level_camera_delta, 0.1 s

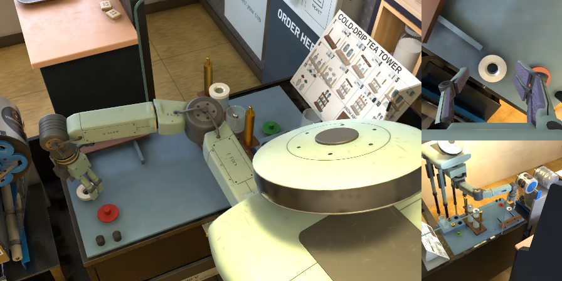R -357 1055 789, 7 99 12, 85 0 -52, 82. Base. Camera 1111, 0 74 67, 100 0 0

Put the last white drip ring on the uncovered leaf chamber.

R501514501500499500500 B500500500
